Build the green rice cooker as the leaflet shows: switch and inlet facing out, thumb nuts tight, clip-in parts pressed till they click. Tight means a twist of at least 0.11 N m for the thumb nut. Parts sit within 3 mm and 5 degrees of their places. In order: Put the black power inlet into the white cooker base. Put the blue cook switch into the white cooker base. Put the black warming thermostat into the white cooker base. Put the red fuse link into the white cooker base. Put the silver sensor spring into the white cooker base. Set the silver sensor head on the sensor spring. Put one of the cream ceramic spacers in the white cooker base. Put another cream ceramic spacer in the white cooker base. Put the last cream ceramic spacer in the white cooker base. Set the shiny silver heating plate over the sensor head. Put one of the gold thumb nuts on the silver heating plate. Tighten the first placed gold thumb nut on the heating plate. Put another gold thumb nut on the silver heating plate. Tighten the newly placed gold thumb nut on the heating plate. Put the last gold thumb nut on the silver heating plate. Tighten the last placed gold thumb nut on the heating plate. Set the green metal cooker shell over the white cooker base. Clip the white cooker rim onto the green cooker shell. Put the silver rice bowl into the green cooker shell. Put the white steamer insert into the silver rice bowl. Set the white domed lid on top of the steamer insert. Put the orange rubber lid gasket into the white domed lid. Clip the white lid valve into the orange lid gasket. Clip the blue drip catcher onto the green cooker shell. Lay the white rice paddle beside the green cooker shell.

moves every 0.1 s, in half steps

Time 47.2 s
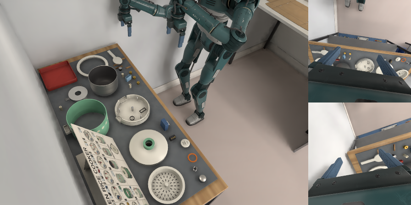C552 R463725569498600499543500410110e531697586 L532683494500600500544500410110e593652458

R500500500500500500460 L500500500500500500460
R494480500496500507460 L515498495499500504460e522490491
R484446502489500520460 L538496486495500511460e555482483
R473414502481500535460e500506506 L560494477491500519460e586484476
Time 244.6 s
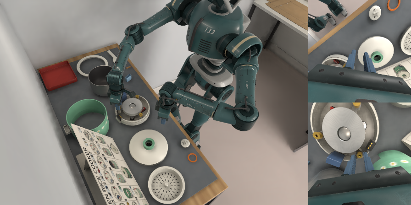C552 R463745430498600500485500401024e481683503 L520729400500600500474500403024e588667367

hold
R499500499500478500476
R499500499500450500500
R500500500500418500500
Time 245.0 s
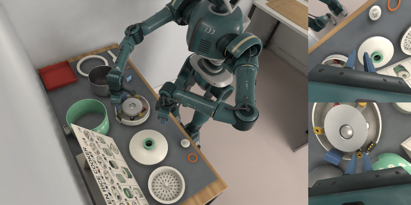C552 R463745430498600500501500400015e481683503 L520729400500600500474500403024e588667367

R500500500500396500500
R500500500500386500500e497488500
R500500500500386500500
R500500500500406500500
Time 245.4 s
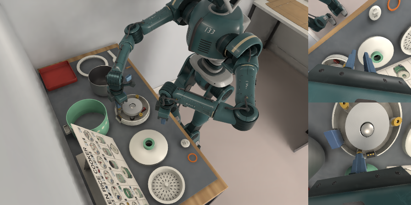C552 R463745430498600499571500430000e480681502 L520729400500600500474500403024e588667367

R500502500500430500500
R500506500500462500500
R500512500500490500500
R501512501500522500500
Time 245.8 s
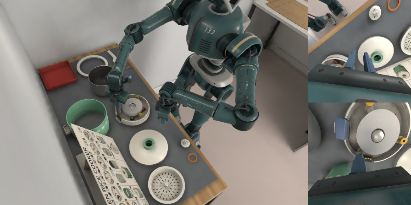C552 R463746430499600498590500456000e481681502 L520729400500600500474500403024e588667367

R500510500500552500500
R500510500500584500500e500502500
R500508500500608500500
R500508500500620500500
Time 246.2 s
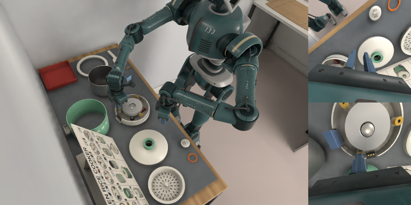C552 R463746430498600499555500416000e481681502 L520729400500600500474500403024e588667367

R500510500500624500500
R501510499500624500500
R501510499500624500500
R501510499500624500500e503506500
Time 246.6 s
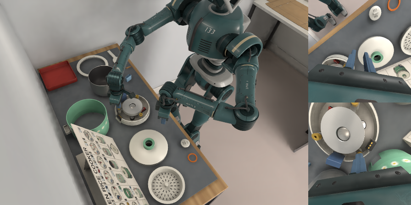C552 R463746430498600501471501404000e482684502 L520729400500600500474500403024e588667367

R501510499499624501500
R501510499499624501500
R501508499499620499500
R500508497499600499500
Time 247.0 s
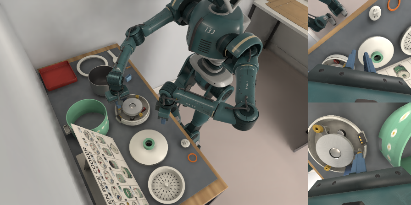C552 R463746430499600502408500460000e482685503 L520729400500600500474500403024e588667367

R500508497500574500500
R500502497500542500500
R500496497
R501494499
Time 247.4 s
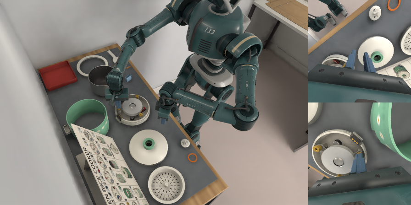C552 R463746430501600502400501493000e482687502 L520729400500600500474500403024e588667367

R500494500
hold
hold
R500500500500476500500e497492500
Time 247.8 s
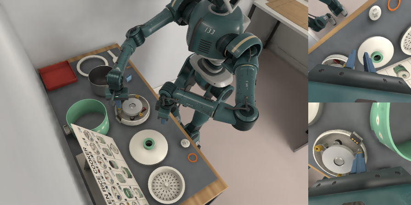C552 R463745430500600502400501493000e482686502 L520729400500600500474500403024e588667367

R500500500500446500500
R500500500500414500500
R500502500500392500500
R500500500500380500500e494488500
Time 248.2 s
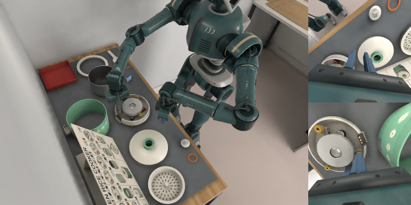C552 R463745430499600502419500441000e482685502 L520729400500600500474500403024e588667367

R500500500500378500500
R500498500500376500500
R500500500500376500500
R500500500500376500500e496486502
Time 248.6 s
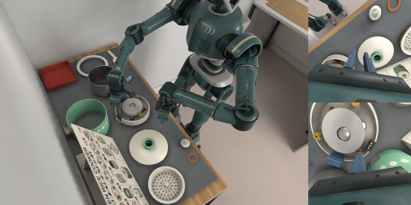C552 R463745430498600500494500400000e481683503 L520729400500600500474500403024e588667367

R500500500500378500500
R500500500500378500500
R500502500500376500500
R499500501500376500500
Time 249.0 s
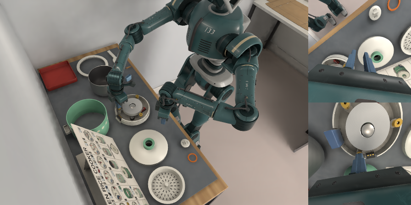C552 R463745430498600498573500432000e480681503 L520729400500600500474500403024e588667367

R500498500500376500500e497490500
R500500500501376501500
R500500500501376501500
R500500500500378500500
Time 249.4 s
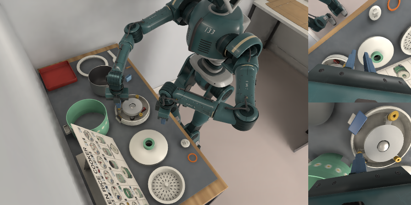C552 R463745430499600498599501514000e480680502 L520729400500600500474500403024e588667367

R500500500500378500500e497490497
R500500500500376500500
R501500499500376500500
R500500500500376500500
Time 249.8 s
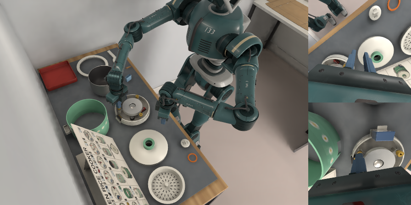C552 R463745430501600498552501586000e480679502 L520729400500600500474500403024e588667367

R500500500500376500500
R500500500501376501500e499490499
R500500500501378501500
R500498500500378500500
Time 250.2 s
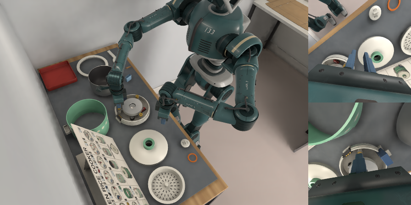C552 R463745430501600501466500594000e479677502 L520729400500600500474500403024e588667367

R500500500501380499500
R500500500500400500500
R500502500500428500500
R500508500500462500500e500496500
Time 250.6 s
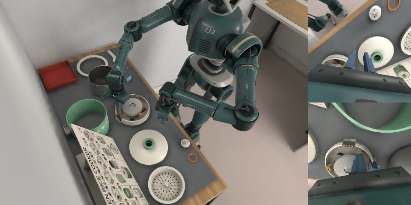C552 R463745430501600502413500549000e479678502 L520729400500600500474500403024e588667367

R500514500500490500500
R500510500500522500500
R499508501500552500500
R499508501500586500500
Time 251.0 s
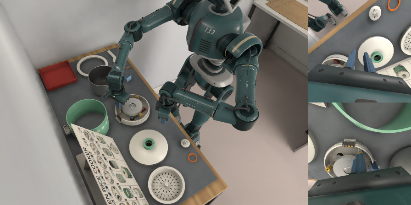C552 R463746430501600501419500558000e480677502 L520729400500600500474500403024e588667367

R499508501500610500500
R499508501500622500500e501506499
R500508500500626500500e501502499
R500508500500626500500e501502501
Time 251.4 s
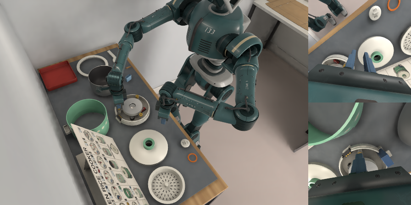C552 R463746430502600500487500599000e480678502 L520729400500600500474500403024e588667367

R500510500500626500500
R500510500500626500500
R500510500500626500500
R500510500500626500500
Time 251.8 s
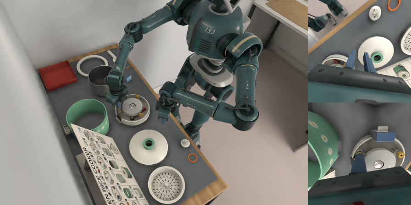C552 R463746430501600498569501573000e480679502 L520729400500600500474500403024e588667367

R500510500500626500500e501504499
R500510500500626500500
R501510499500626500500
R501510499500626500500
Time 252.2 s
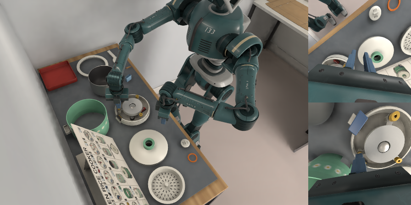C552 R463746430499600499600501493000e480680502 L520729400500600500474500403024e588667367

R501510499500626500500
R500510497499626501500e503510500
R500510497499626501500e503510500
R500510497499626501500e503508500
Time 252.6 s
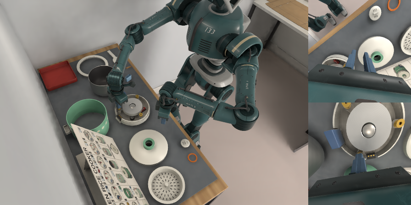C552 R463746430498600500557501418000e481682502 L520729400500600500474500403024e588667367

R500510497499626499500e503510500
R500510497499626499500e504512501
R499510499499626501500e504514501
R499510499499626501500e503512500
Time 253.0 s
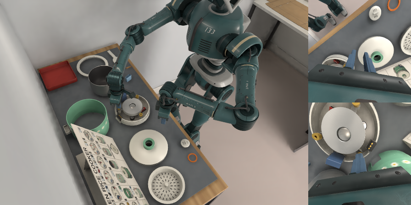C552 R463746430498600501473500404000e481683502 L520729400500600500474500403024e588667367

R499510499500626500500
R499510499500626500500
R499510499500622500500
R499510499499600501500
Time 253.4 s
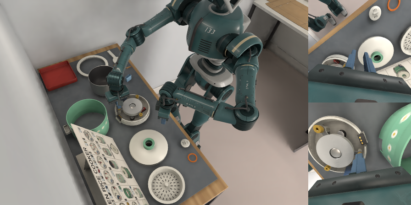C552 R463746430500600502409500459000e482686502 L520729400500600500474500403024e588667367

R499508499500574500500e503506500
R499502499500542500500e499498501
R499496499
hold
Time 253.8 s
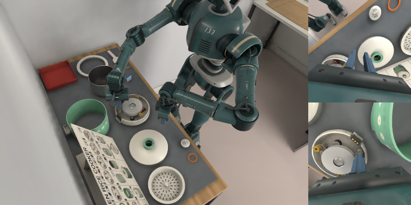C552 R463746430500600502400500492000e482686502 L520729400500600500474500403024e588667367

R500496500500502500500
hold
hold
R500500500500476500500
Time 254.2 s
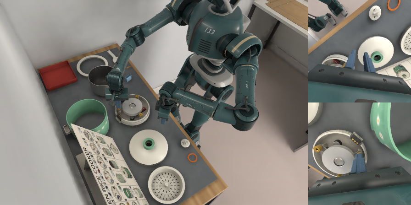C552 R463745430500600502400500493000e482686502 L520729400500600500474500403024e588667367

R500500500500446500500
R500500500500414500500
R500500500500392500500
R500498500500380500500e496488502
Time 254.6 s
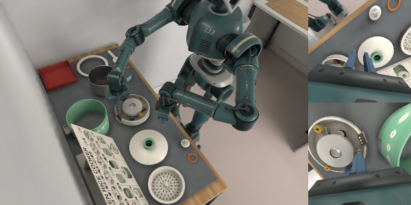C552 R463746430499600502419500441000e482685502 L520729400500600500474500403024e588667367

R500498500500378500500
R499500501500376500500
R500502500500376500500
R500500500500376500500e496488499
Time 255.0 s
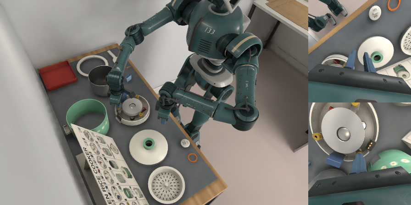C552 R463745430498600500494500400000e481683503 L520729400500600500474500403024e588667367

R500500500500376500500
R499500501500378500500
R500502500500378500500
R500500500500376500500e496488496
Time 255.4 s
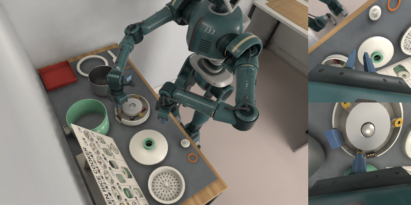C552 R463745430498600498573500432000e480682503 L520729400500600500474500403024e588667367

R500500500501376501500
R499498501501376501500
R500500500501376499500
R500500500501378499500
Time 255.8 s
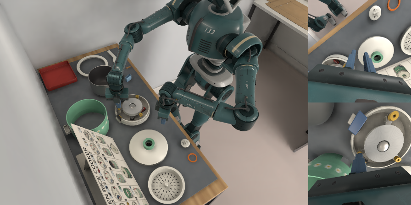C552 R463745430500600498599500514000e480680502 L520729400500600500474500403024e588667367

R501500499500378500500e499492499
R500500500500376500500
R500500500500376500500
R500500500500376500500
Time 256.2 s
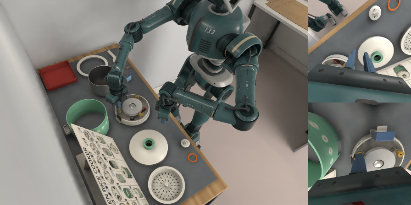C552 R463745430502600499552500585000e480679502 L520729400500600500474500403024e588667367

R500500500500376500500e499494501
R499500501500376500500
R500500500500378500500
R500500500500378500500e499492499
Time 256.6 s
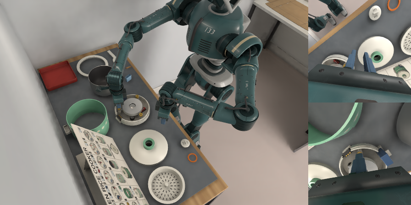C552 R463745430502600501467500594000e480678502 L520729400500600500474500403024e588667367

R500500500500380500500
R500500500500400500500
R500504500500428500500
R500508500500460500500
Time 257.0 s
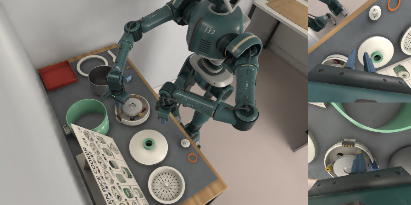C552 R463746430501600502413500550000e480677502 L520729400500600500474500403024e588667367

R500514500500490500500
R500512500500522500500
R500510500500552500500
R500510500500586500500e500502500
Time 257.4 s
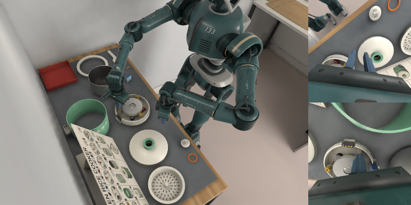C552 R463746430501600501419500558000e480678502 L520729400500600500474500403024e588667367

R500510500500610500500e500502500
R500510500500622500500e501504501
R500510500500626500500
R500510500500626500500
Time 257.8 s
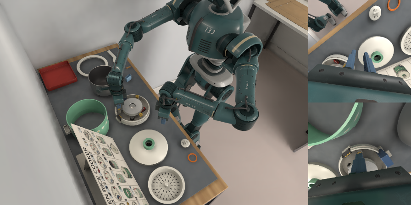C552 R463746430502600500487500599000e480678502 L520729400500600500474500403024e588667367

R501510499500626500500
R501510499500626500500e503508500
R501510499500626500500e503508500
R500510497500626500500e503506500
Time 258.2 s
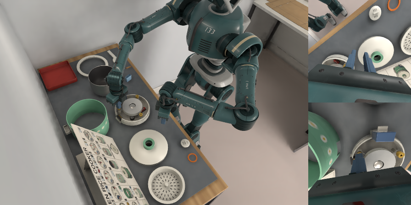C552 R463746430501600499569500573000e480679502 L520729400500600500474500403024e588667367

R500510497500626500500e504510498
R499510499500626500500e503508500
R499510499500626500500e503508500
R499510499499626501500e501510499
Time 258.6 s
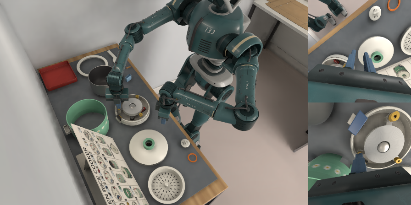C552 R463746430500600498600500493000e480680502 L520729400500600500474500403024e588667367

R499510499499626501500e503514503
R499510499500626500500e504510498
R499510499500626500500e504510498
R499510499500626500500e504512498
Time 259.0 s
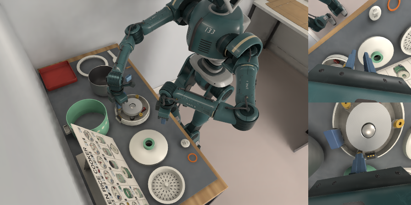C552 R463746430498600500558501418000e481682502 L520729400500600500474500403024e588667367

R499510499499626501500e503512503
R499510499499626501500e504512501
R499510499500626500500e506512503
R500510500500626500500e504512501
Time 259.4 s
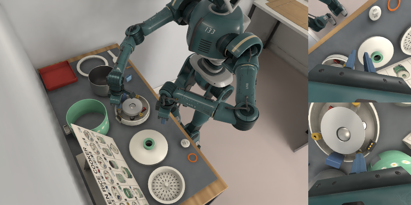C552 R463746430498600501473500404000e481683502 L520729400500600500474500403024e588667367

R500510500500626500500e504512501
R500510500500626500500e504512501
R500512500500622500500
R500512500500602500500
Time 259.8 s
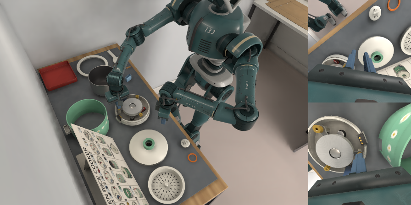C552 R463746430499600502409500459000e482685502 L520729400500600500474500403024e588667367

R500510500500576500500
R500504500500542500500
R500498500
R500496500
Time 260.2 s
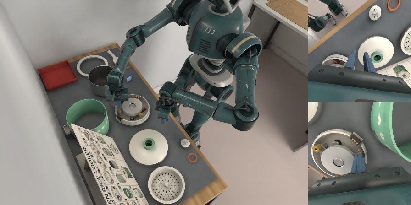C552 R463746430500600502400500492000e482687502 L520729400500600500474500403024e588667367

hold
hold
hold
R500500500500476500500
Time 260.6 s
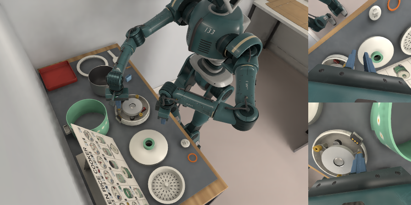C552 R463746430500600502400500493000e482686502 L520729400500600500474500403024e588667367

R500500500500448500500
R500500500500416500500e496488499
R500500500500392500500
R500500500500380500500
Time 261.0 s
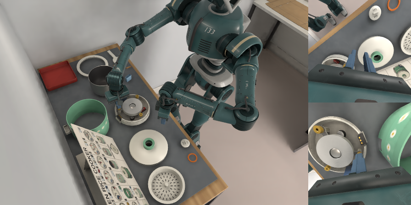C552 R463746430499600502419500442000e482685502 L520729400500600500474500403024e588667367

R500500500500376500500
R500500500500376500500e496488499
R500500500500376500500
R500500500500378500500
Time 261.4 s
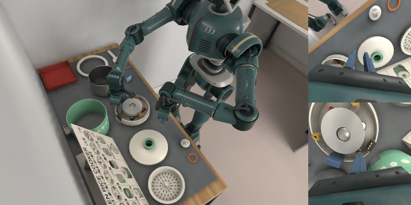C552 R463746430498600500494500400000e481683503 L520729400500600500474500403024e588667367

R500500500500378500500
R500500500500376500500
R500500500500376500500e496488496
R500500500501376501500
